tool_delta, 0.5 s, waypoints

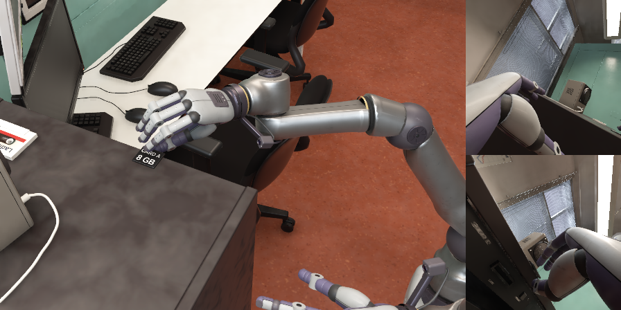R -132 582 571, -84 42 -34, -23 -85 -48, 25, tips 17 30 137, 24 72 138, 5 73 138, -14 73 134. L 75 615 315, -83 19 53, 55 49 68, 106, tips 17 12 136, 28 -115 137, 5 -116 138, -18 -116 134. Camera 1953, 0 73 68, 100 0 0

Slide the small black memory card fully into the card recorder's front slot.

R505490506500501500499t500500500i500500501m500501500r499501500 L500500500
